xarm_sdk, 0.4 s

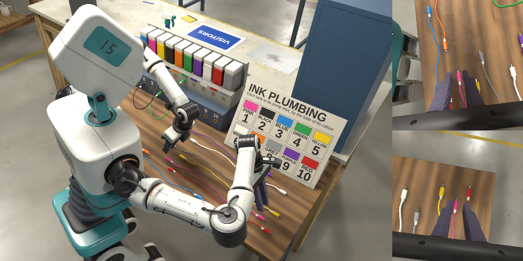R 430 -431 86, 11 -36 -93, -96 -29 0, 23. L 313 -11 82, -10 37 -92, 97 26 0, 24. Base. Camera -183 -820 1071, 45 57 -69, 81 -59 3
right.set_servo_cartesian([430.5, -430.8, 86.1, 179.8, -21.8, -72.8])
right.set_gripper_position(156)
left.set_servo_cartesian([312.8, -11.0, 82.3, -179.9, -22.4, 104.8])
left.set_gripper_position(158)
base.move(0.0, 0.0, 0.0)

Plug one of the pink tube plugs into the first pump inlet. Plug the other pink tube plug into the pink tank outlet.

right.set_servo_cartesian([431.4, -433.3, 58.4, 180.4, -22.0, -74.3])
left.set_servo_cartesian([314.4, -14.6, 59.2, -180.2, -21.9, 105.7])
